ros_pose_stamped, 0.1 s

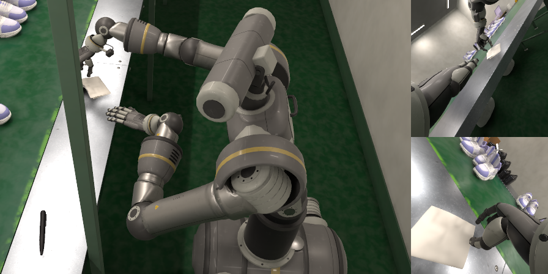R 717 -460 838, 0 0 -100, 92 39 0, 18, tips 11 18 105, 18 61 105, 5 36 58, -8 34 51, -18 33 47. L 513 -215 837, 35 -14 -93, -78 50 -37, 25, tips 47 -87 62, 23 -120 81, 3 -129 86, -15 -122 82, -33 -103 71. Camera 360 800 1910, -6 -69 -73, -99 -2 11
right_pose: {position: {x: 0.7165, y: -0.4598, z: 0.8380}, orientation: {x: -0.553, y: -0.833, z: -0.002, w: 0.001}}
right_gripper: {position: 0.0180}
right_thumb: {thumb_x: 0.0113, thumb_y: 0.0180, thumb_z: 0.1046}
right_index: {index_x: 0.0180, index_y: 0.0608, index_z: 0.1048}
right_middle: {middle_x: 0.0053, middle_y: 0.0365, middle_z: 0.0576}
right_ring: {ring_x: -0.0080, ring_y: 0.0342, ring_z: 0.0512}
right_little: {little_x: -0.0180, little_y: 0.0329, little_z: 0.0468}
left_pose: {position: {x: 0.5133, y: -0.2148, z: 0.8369}, orientation: {x: -0.477, y: 0.858, z: -0.150, w: 0.119}}
left_gripper: {position: 0.0247}
left_thumb: {thumb_x: 0.0469, thumb_y: -0.0873, thumb_z: 0.0624}
left_index: {index_x: 0.0225, index_y: -0.1203, index_z: 0.0810}
left_middle: {middle_x: 0.0032, middle_y: -0.1288, middle_z: 0.0858}
left_ring: {ring_x: -0.0152, ring_y: -0.1217, ring_z: 0.0817}
left_little: {little_x: -0.0334, little_y: -0.1032, little_z: 0.0715}

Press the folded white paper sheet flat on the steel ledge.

right_pose: {position: {x: 0.7166, y: -0.4597, z: 0.8377}, orientation: {x: -0.553, y: -0.833, z: -0.002, w: 0.001}}
right_gripper: {position: 0.0184}
right_thumb: {thumb_x: 0.0113, thumb_y: 0.0176, thumb_z: 0.1045}
right_index: {index_x: 0.0180, index_y: 0.0608, index_z: 0.1047}
right_ring: {ring_x: -0.0081, ring_y: 0.0343, ring_z: 0.0510}
right_little: {little_x: -0.0176, little_y: 0.0329, little_z: 0.0477}
left_pose: {position: {x: 0.5133, y: -0.2148, z: 0.8366}, orientation: {x: -0.477, y: 0.858, z: -0.150, w: 0.119}}
left_gripper: {position: 0.0251}
left_thumb: {thumb_x: 0.0466, thumb_y: -0.0868, thumb_z: 0.0624}
left_index: {index_x: 0.0226, index_y: -0.1203, index_z: 0.0809}
left_middle: {middle_x: 0.0032, middle_y: -0.1281, middle_z: 0.0863}
left_ring: {ring_x: -0.0150, ring_y: -0.1212, ring_z: 0.0823}
left_little: {little_x: -0.0331, little_y: -0.1024, little_z: 0.0722}
